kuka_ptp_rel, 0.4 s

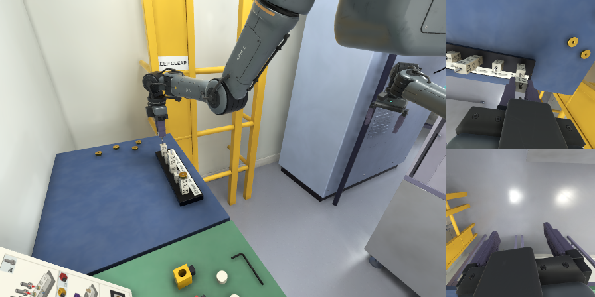R joints -20 8 5 125 32 -108 27, 300 -340 197, 0 0 -100, -87 -50 0, 94. L joints 22 13 28 65 35 -91 42, 463 557 135, 0 0 -100, 95 31 0, 23. Torso joints 668. Base. Camera -393 458 538, 85 -17 -50, -18 -98 3

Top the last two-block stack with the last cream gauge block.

L: PTP_REL {A1 0.53, A2 -0.42, A3 0.94, A4 -1.70, A5 -0.57, A6 1.77, A7 -0.12}
L: GRIP(0.6)
